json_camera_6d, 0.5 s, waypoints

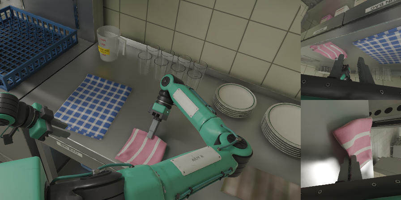R 1 134 1013, -40 92 -3, -23 -13 -96, 3. L -285 100 885, 56 36 74, -40 -67 63, 31. Camera 831, 9 -72 -69
{"right": {"position": [0.001, 0.134, 1.013], "rotation": [0.888, 0.375, -0.265, -0.231, -0.134, -0.964], "gripper": 0.003}, "left": {"position": [-0.285, 0.100, 0.885], "rotation": [-0.725, 0.649, 0.231, -0.400, -0.669, 0.626], "gripper": 0.031}}

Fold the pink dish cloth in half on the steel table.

{"right": {"position": [0.014, 0.118, 1.037], "rotation": [0.888, 0.374, -0.267, -0.228, -0.144, -0.963], "gripper": 0.002}, "left": {"position": [-0.285, 0.100, 0.885], "rotation": [-0.725, 0.649, 0.231, -0.399, -0.669, 0.627], "gripper": 0.031}}
